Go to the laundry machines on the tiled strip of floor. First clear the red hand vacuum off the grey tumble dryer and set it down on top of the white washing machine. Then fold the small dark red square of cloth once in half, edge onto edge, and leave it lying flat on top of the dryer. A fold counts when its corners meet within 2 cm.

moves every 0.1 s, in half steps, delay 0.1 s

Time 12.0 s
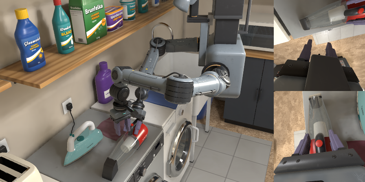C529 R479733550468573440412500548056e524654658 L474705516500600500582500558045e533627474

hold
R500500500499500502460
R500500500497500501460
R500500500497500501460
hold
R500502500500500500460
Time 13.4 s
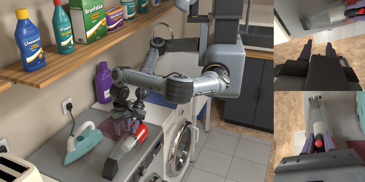C529 R480731551467574441412500548029e524651659 L474705516500600500582500558045e533628474

R527448566495520503500
R537466588497524503500e512472580
R542482591497524501500e517480579
R544490592496524501500e519488578
R541490593496524501500e522488574
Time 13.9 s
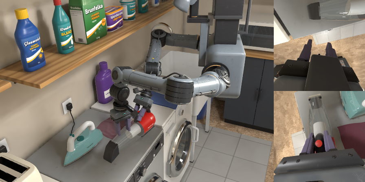C529 R489724572455574450425499566029e527645679 L474705516500600500582500558045e533628474

R541490595497526501500e524490569
R543492596497526501500e526488563
R536490596497528501500e529484560
R525492598497530501500e529484553
R508490593497532503500e526486544
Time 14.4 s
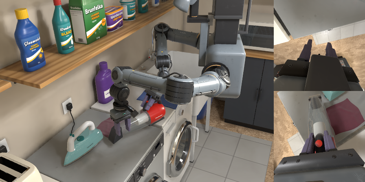C529 R501723599443574463446500584029e534641695 L474705516500600500582500558045e533628474

R494492589499534504500e521490534
R486492584499534502500e519488527
R480492580497534501500e517490525
R478492581499534504500e516490522
R479492577499534504500e512488514
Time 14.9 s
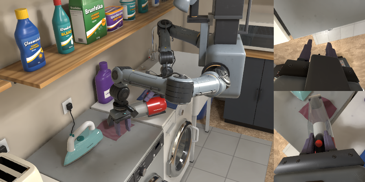C529 R499723623435574484476500597029e539638702 L474705516500600500582500558045e533627474

R489496560499534504500e497490491
R497498541499534504500e483484463
R502500526499532504500e475470440
R504500520499532504500e475460422
R507502517501534503500e476452406
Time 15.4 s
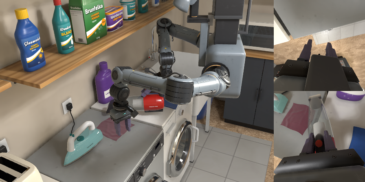C529 R498724637433574509513500599029e534632690 L474705516500600500582500558045e533628474

R509506518501534503500e481454402
R508516515501528504500e486470413
R506524513501520504500e489488425
R504528508501510503500e492494439
R501524503e496494453
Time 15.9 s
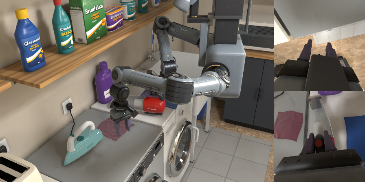C529 R500730640437573525537500593029e530625669 L474705516500600500582500558045e533627474

R499510502e500494475
Re501496492
hold
R500500500
hold
R502494501
hold
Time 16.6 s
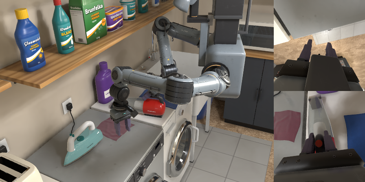C529 R500733640436573525536500593029e530625666 L474705516500600500582500558045e533628474

R500496500
R498496499
hold
hold
hold
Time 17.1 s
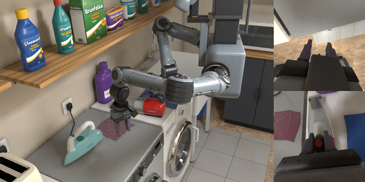C529 R500733640436573525536500593029e530625665 L474705516500600500582500558045e533628474

hold
hold
hold
R500500500500500500519
hold
hold
R500500500
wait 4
R500498500
R504484499e508478494
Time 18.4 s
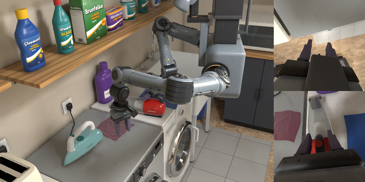C529 R500733640436573525536500593048e530625666 L474705516500600500582500558045e533628474

R507462498e521448486
R510442495e532432493
R513426494498502499500e537432508
R504432493494512498500e539436508
R491448489490522497500e535446497
